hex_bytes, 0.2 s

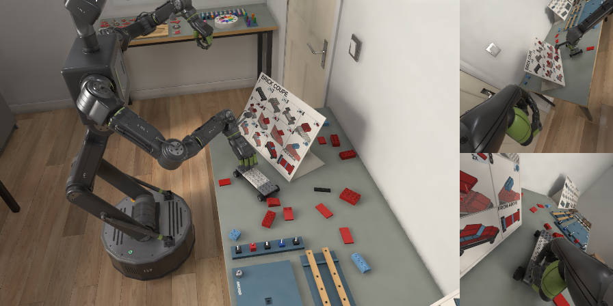R 29 1017 1030, 9 99 -6, 59 -10 -80, 0, tips 18 37 104, 19 56 106, 6 44 73, -10 40 65, -21 39 59. L -158 737 1528, 0 100 -1, -85 1 53, 0, tips 17 -42 106, 20 -51 108, 7 -45 64, -10 -42 57, -21 -42 52. Base. Camera 1061, -3 68 74, 100 5 0

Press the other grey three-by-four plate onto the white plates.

7D37FC7FC8197FD801FFF8008008008017FF80C800800800800800800800800800800800800800800800FFF800800800800800800800800800800800800800800800800800800
